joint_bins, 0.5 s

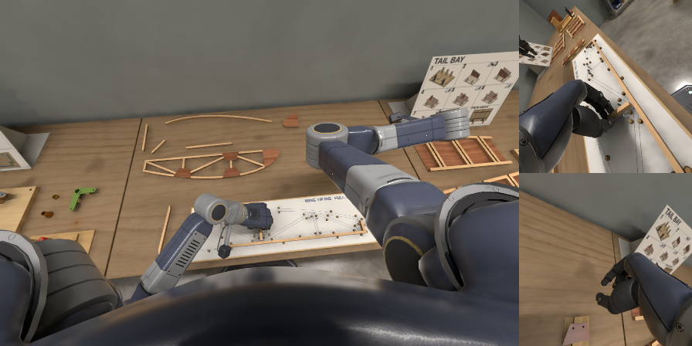R joints -1 60 86 86 -27 -73 -63, 467 -522 152, 0 0 -100, 91 -42 0, 6, tips 15 32 124, 16 62 126, 6 44 75, -10 40 66, -21 39 60. L joints -46 -16 9 109 36 -70 -62, 232 -24 46, 4 -5 -100, 5 100 -5, 3, tips 14 -37 124, 24 -55 125, 6 -54 126, -10 -43 56, -22 -41 51. Torso joints 734. Base. Head -6 63. Camera 96 -7 715, 45 -4 -89, -10 -100 0

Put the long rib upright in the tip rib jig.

128 128 128 128 128 128 128 16 128 128 128 128 128 128 128 128 128 128 128 128 128 128 128 128 126 126 124 128 135 127 0 128 128 128 128 128 128 128 128 128 128 128 128 128 128 128 128 128 128 128 128 128
